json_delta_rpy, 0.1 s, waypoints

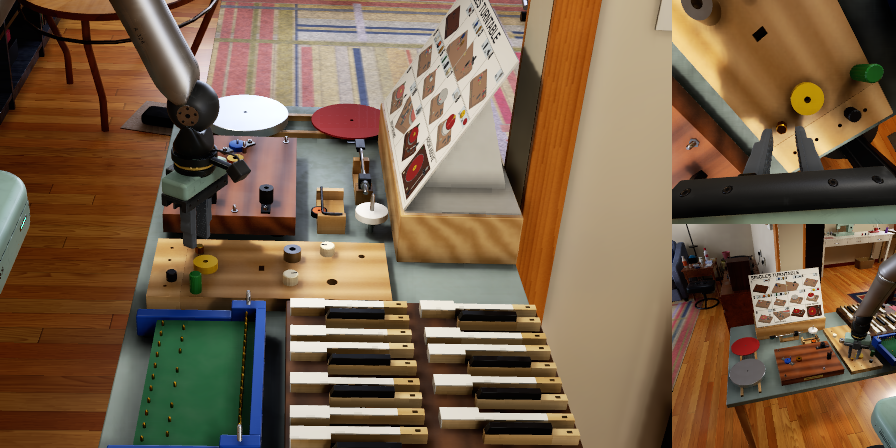R 411 115 816, 0 0 -100, -51 -86 0, 26. Base. Camera 542 -1275 1673, 5 86 -51, 100 -4 5

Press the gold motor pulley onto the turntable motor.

{"arm": {"position": {"x": 3.9, "y": -0.1, "z": -8.1}}, "base": {"forward": 0.0, "left": -0.2, "turn_left": 0.0}}
